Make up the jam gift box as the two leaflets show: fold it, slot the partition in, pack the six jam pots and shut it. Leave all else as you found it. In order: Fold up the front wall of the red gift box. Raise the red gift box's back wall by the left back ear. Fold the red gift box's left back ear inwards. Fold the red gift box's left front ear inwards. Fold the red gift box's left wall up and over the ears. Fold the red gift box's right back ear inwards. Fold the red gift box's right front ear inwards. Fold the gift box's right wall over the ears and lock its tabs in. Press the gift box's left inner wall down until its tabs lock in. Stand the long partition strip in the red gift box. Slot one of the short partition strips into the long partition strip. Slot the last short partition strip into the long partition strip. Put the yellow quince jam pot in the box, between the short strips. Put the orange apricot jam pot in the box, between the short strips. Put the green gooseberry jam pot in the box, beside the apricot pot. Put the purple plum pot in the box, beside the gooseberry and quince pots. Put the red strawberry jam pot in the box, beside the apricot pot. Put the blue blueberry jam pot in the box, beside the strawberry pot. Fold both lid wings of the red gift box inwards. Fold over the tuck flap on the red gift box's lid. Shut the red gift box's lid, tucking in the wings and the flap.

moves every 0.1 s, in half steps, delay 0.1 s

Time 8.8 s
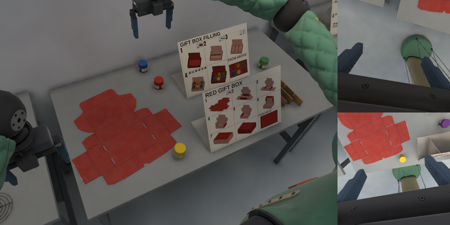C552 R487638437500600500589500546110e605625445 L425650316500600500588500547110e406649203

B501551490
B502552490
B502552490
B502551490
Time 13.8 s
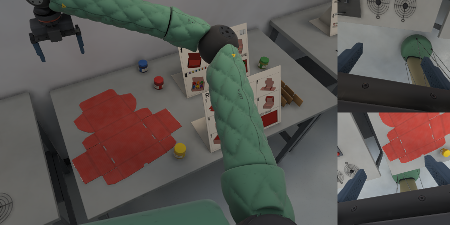C552 R422650415499600500592501538110e548624405 L341650301500600500594500534110e309648192

R553634528499486506500e563512501
R566638528496486507500e568508498
R577646522496488507500e573510495
R588648517496488509500e577510494
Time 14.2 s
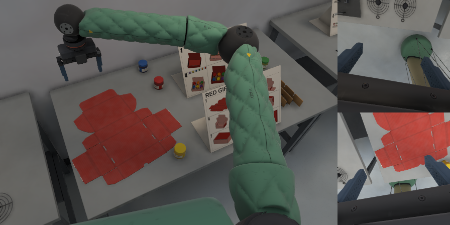C552 R434680422495600498588506547110e565626405 L341651301500600500594500534110e309649191

R596644508494488509500e575510491
R602640501492490509500e572512489
R602632493492492509500e568516488 L503500496
R590604488494494509500e557510490
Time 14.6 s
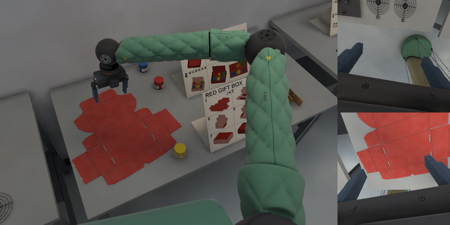C552 R454713423488599493583514554110e584627402 L341651301500600500594500534110e309649191

R581588484494496507500e545510489
R565570483495496505500e533512491
R548548488497498505500e522512494
R526516495
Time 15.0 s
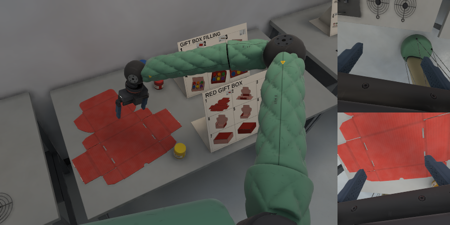C552 R470731420484598488581520556110e594628399 L341651301500600500594500534110e309650191

R513508497
hold
hold
hold
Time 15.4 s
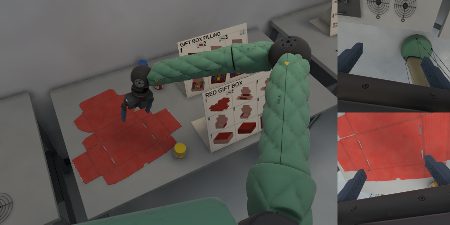C552 R472732420483598488580521556110e595628399 L341650301500600500594500534110e309650192

hold
hold
R503494496
hold
hold
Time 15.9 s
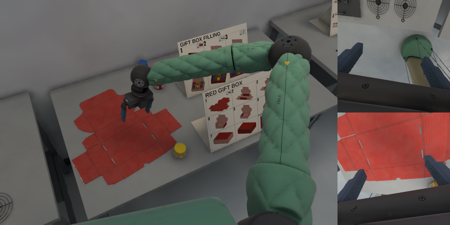C552 R472732420483598488580521556110e595628399 L341650301500600500594500534110e309650192

R504498499
hold
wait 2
L504500499
L504502501
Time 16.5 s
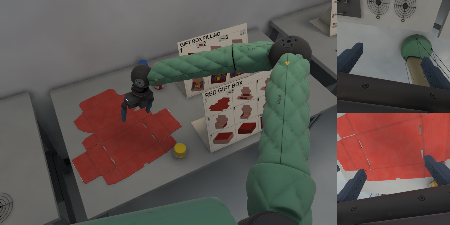C552 R472732420483598488580521556110e595628399 L341651301500600500594500534110e309650192

L504506501500500498500
L504510503501502496500
L503516507501502496500e499502504
L504520509503502496500
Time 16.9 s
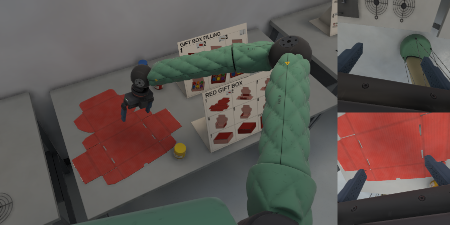C552 R472732420483598488580521556110e595628399 L341654302502600500594498533110e309652192

L506522511503502495500e497506505
L508528512502502492500e496508507
L509528516502504492500e496506509
L510528519504504493500e498510512
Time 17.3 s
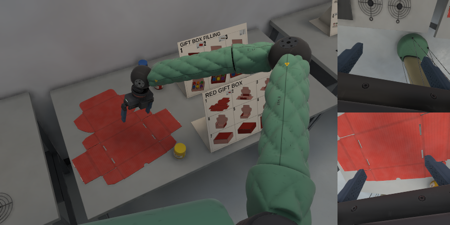C552 R472732420483598488580521556110e596628399 L341660306507600502595493531110e309658194

Re485502505 L512536521504504493500e499520516
R502496498 L515538526504506493500e500520520
L519540528504506493500e499524524
L522544531504508491500
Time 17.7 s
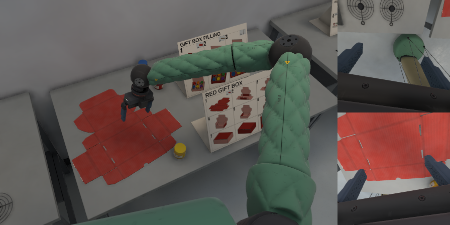C552 R472732420483598488580521556110e595627399 L344668312513599504595486528110e309665198

L527546536504508491500e500540539
L531542539504508491500
L538546545506510491500e503554554
L543546548506512491500e502552558
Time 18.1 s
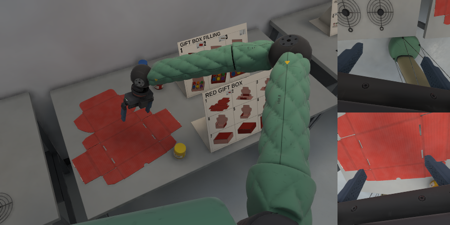C552 R472732420483598488580521556110e595627399 L350679321521598505596479520110e310673205

L549544549506514491500e505554564
L554544554506514491500e507554571
L560542556506514493500e509550575
L566540557506516493500e510546580
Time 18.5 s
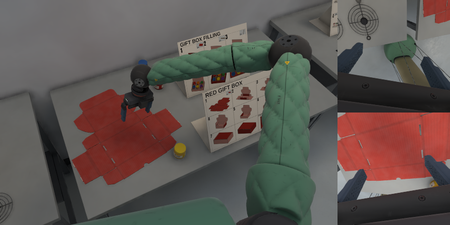C552 R472732420483598488580521556110e595627399 L361689333527596506596472510110e310682218

L572540558506518493500e511544584
L575538559505518495500e512538586
L580534558507520497500e514532589
L586532559507520497500e515526593
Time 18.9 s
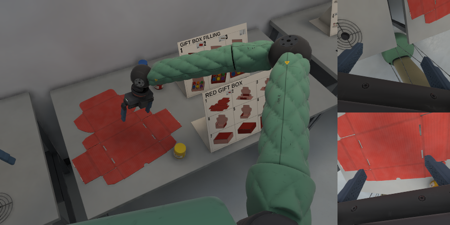C552 R472732420483598488580521556110e595627399 L377698346532595505595469495110e312689235

L587530555507520497500e515520593
L589528552506522499500e517514595
L592526548506522501500e519508596
L592524546506522501500e521502594
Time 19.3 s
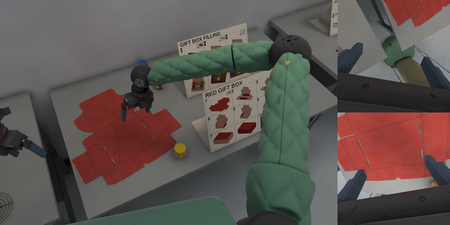C552 R472732420483598488580521556110e595627399 L396705358533594503592469478110e315691254

L591524542506522501500e523496595
L590522537505522503500e523490595
L589522533505524505500e525486593
L584520528507524508500e526480589
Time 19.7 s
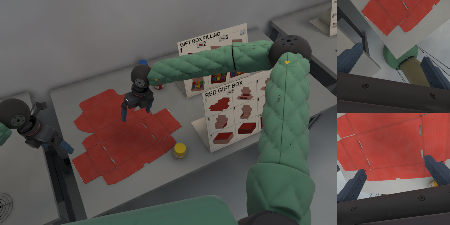C552 R472732420483598488580521556110e595627399 L415711367531595501588472461110e320688272

L581520525507522508500e527476587
L577522522506522509500e527474585
L572522519504522509500e530470582
L562520515504520509500e527466573
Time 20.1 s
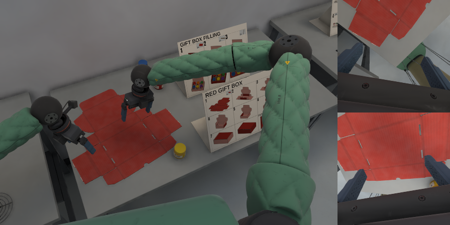C552 R472732420483598488580521556110e595627399 L431717372524597500582480446110e325682290

L557522510504520509500e528464569
L551522509506520511500e529464565
L545520508506518511500e528462561
L540520506504516511500e527462557
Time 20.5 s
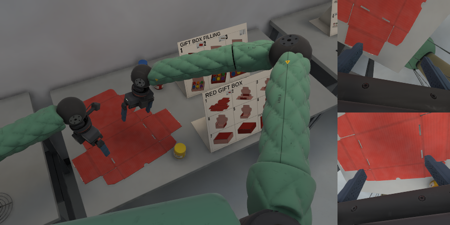C552 R472732420483598488580521556110e595627399 L443722375516599500574488434110e330673304

L530520504504516511500e526464550
L526518503504516511500e525464546
L522518501504514511500e525464544
L516516501502512509500e523468538
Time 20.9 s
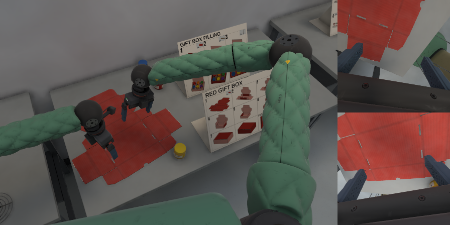C552 R473732420483598488580521556110e595627399 L449727376508600501567496426110e335664313

L512514501502512509500e522472533
L510510500502510509500e520474529
L508510500502508509500e519476526
L504510501503508507500e516480522
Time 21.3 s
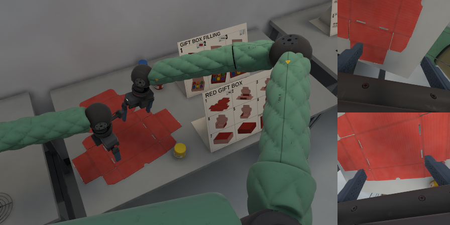C552 R472732420482598488580521556110e595627399 L451730377501600502561501421110e339657320

L502508498503506507500e513486517
L502502500501506504500e511486515
L500504498502504502500
L498502498502502502500
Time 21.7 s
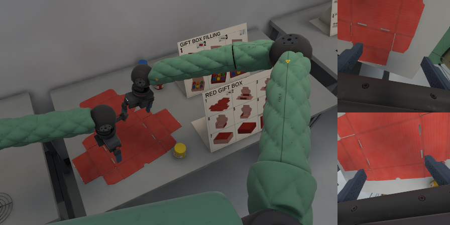C552 R473732420483598488580521556110e595627399 L452732378498600504558504418110e341654322

L498498498
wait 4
L499496496
L497496493
hold
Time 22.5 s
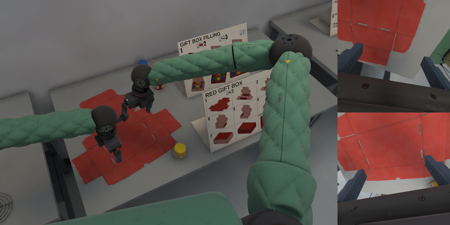C552 R473732420483598488580521556110e595627399 L451732377497600504557505418110e341654322

hold
L500496498
hold
hold
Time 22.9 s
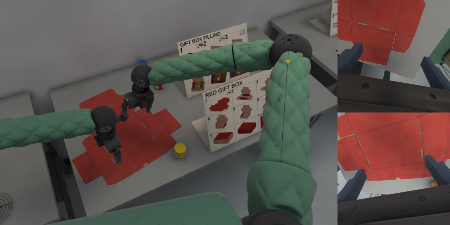C552 R473732420483598488580521556110e595627399 L451732377497600504557505418110e341654322

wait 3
R498498498500500500495
R498504498 L500504498e505502505
R501510496500498500486 L504512499
R503518496 L506518499
